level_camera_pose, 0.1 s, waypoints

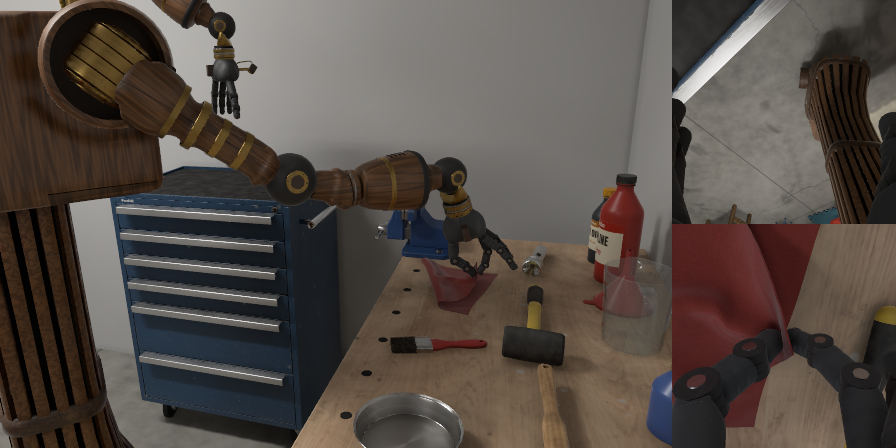R 300 476 1155, 31 95 10, 95 -30 -11, 0, tips 0 -9 146, 23 78 145, 0 6 148, -23 78 145. L -317 158 1635, 0 100 0, 45 0 -89, 126, tips 0 76 145, 23 -74 147, 0 -74 147, -23 -74 147. Camera 534, -1 30 95, 100 3 0
R575619539531595510595470489000t500500500i500500500m500500500r500500500 L421539659500600500545500411126t500500500i500500500m500500500r500500500

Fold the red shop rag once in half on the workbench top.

R575619538531594510595470489000t500512494m500481491
